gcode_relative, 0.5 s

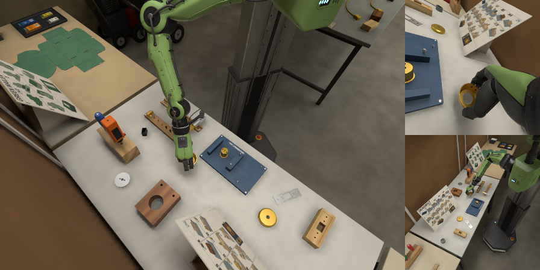R 231 -479 51, -2 1 -100, 97 -25 -2, 52, tips 15 11 124, 24 78 126, 6 77 125, -10 43 56. Base. Camera 597 -556 806, -51 19 -84, 34 94 1

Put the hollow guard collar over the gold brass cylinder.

G91 G1 X13.5 Y76.5 Z23.8 A-0.8 B0.7 C4.0 S37.7
